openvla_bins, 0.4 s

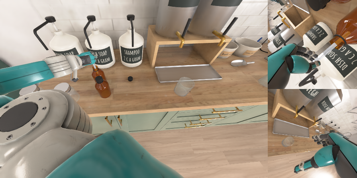R 172 -154 135, 0 60 80, 65 -60 46, 63, tips 10 -8 81, 14 69 82, 3 70 83, -8 70 80, -19 69 68. L -206 -145 426, -30 -47 83, -95 19 -24, 4, tips 10 -25 82, 14 -40 83, 2 -39 82, -7 -26 44, -14 -26 39. Camera 436, 0 -60 -80

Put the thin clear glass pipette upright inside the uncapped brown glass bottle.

128 128 128 128 128 128 255 128 128 128 128 128 128 128 128 128 128 128 128 128 128 128 128 142 147 128 128 128 0 128 128 128 128 128 128 128 128 128 128 128 128 128 128 128
